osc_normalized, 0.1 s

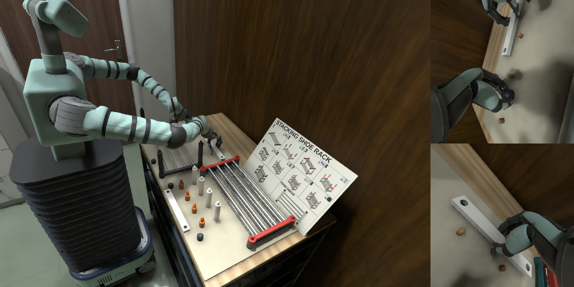R 629 -106 26, 0 0 -100, 100 0 0, 21, tips 13 23 104, 20 57 105, 5 56 105. L 586 97 28, 14 23 -96, -86 50 0, 16, tips 13 -25 104, 20 -55 105, 6 -54 104. Base. Camera 120 -947 783, 42 68 -60, 88 -48 7

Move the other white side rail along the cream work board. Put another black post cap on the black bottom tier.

[-0.027, -0.050, 0.077, 0.000, 0.000, -0.066, 0.86, 0.000, 0.000, 0.000, -0.001, -0.008, -0.001, 0.001, -0.006, -0.002, -0.008, -0.001, 0.022, 0.004, -0.005, -0.007, 0.98, 0.000, 0.000, 0.000, -0.003, 0.006, -0.001, 0.000, 0.000, 0.000, 0.000, 0.000, 0.000]
